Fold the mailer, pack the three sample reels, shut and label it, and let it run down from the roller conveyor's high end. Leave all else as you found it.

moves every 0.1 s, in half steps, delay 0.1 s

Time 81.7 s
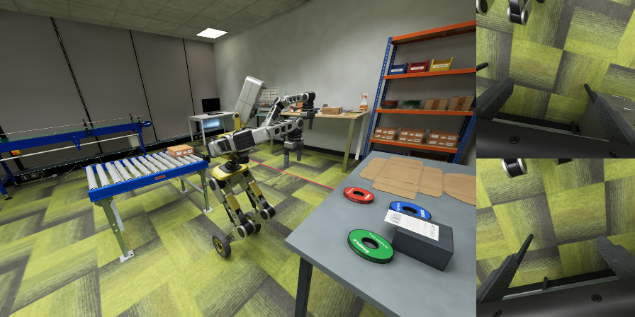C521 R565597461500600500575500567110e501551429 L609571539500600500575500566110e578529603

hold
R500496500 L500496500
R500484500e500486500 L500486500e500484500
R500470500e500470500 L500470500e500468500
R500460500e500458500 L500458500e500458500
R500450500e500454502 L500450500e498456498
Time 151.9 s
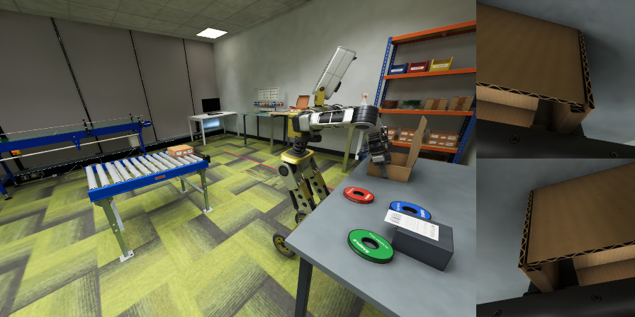C521 R689620456531591473567500574009e625535429 L728620500531591473566500575009e737551580

R502518500
R502520500
R502522500
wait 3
R502512500500500500500 L502508500500500500500
R502502498 L501500496
R506500485500506500500 L508498483500504500500
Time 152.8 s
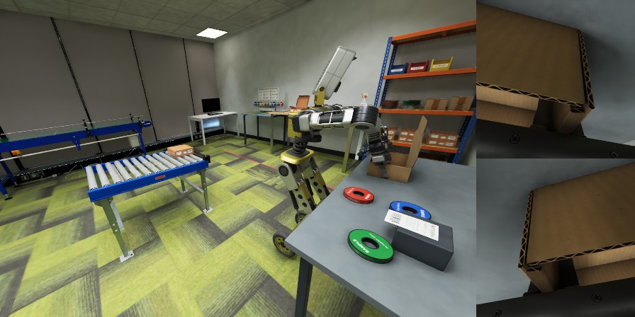C521 R689620456531591473567500575009e625535429 L728620500531591473566500575009e737551580

R511500467500510500500 L517498466500506500500
R512502457500514500500e496498497 L518500460500508500500
R512502457500516500500 L518500460500510500500
R506502471 L517502462500510500500
L517502466498510500500
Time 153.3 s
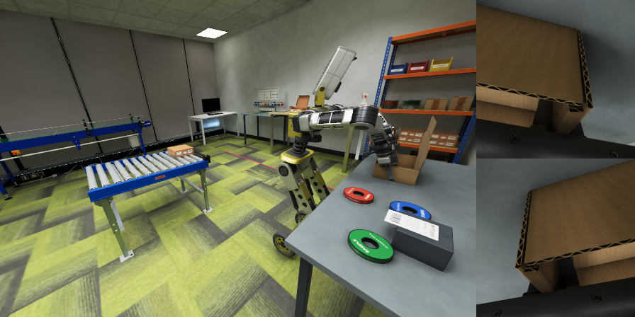C521 R692620448529591471572499569009e623535428 L733620490529591471571500571009e738551572

L511500479
hold
hold
hold
R502508500500500500540 L500506498500500500540
R502514500500500500540 L500512498500500500540
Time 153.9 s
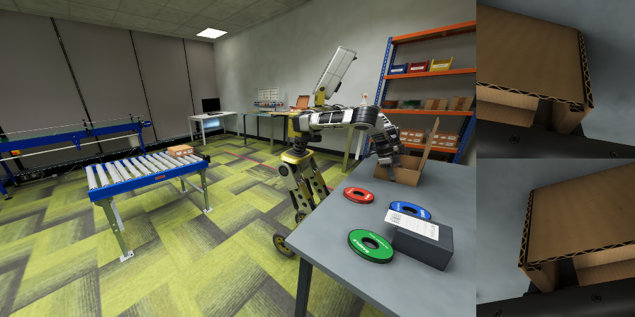C521 R692620447528591470573500568018e624535428 L735620487528591470573500568018e738551571

R502518500500500500540 L500518498500498500540
R500520500498500500515 L502520500500498500522
R500520500 L502520500
L502522500
hold
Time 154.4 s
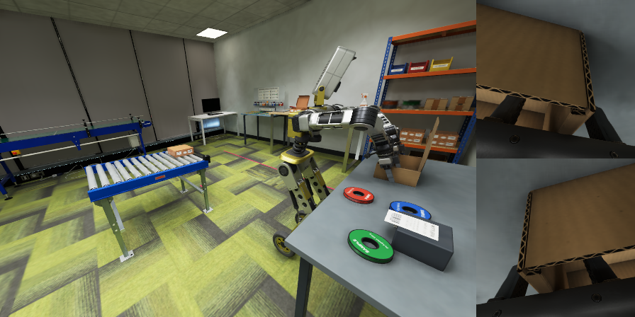C521 R692621447528591471573499568062e624536428 L734621487527591470573501568070e738551570

R500520498
R500520498
R500520498
R500512498 L504514501
R499476496500500502500 L506476503502498500500e500482500
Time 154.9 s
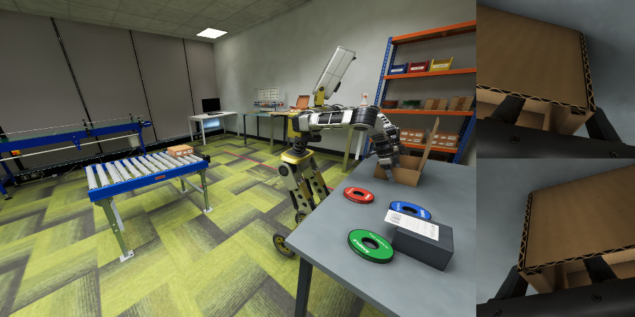C521 R692621447528592471573499568062e624536428 L734621487527592470573501568070e738551570

R499432494501498504500 L507434505506498503500e501464504
R495402491503498505500e488466500 L509402505509502509500e499456510
R483402490507500507500e462450495 L513404510510506516500e500460514
R459426478509500509500e443452486 L523420511505514521500
R432450468509500507500e425468475 L530438516499520524500
